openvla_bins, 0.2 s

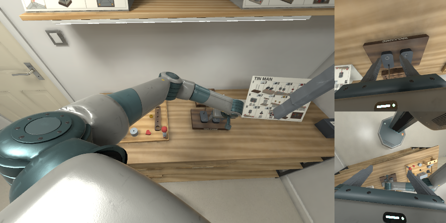R 296 27 264, -17 55 82, -92 -39 7, 128. L 327 47 878, 2 25 97, -100 -2 2, 68. Base. Head 36 51. Camera 1584, 0 -63 -78

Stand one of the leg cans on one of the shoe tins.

128 128 128 128 128 128 255 97 122 130 129 122 122 135 128 128 128 128 128
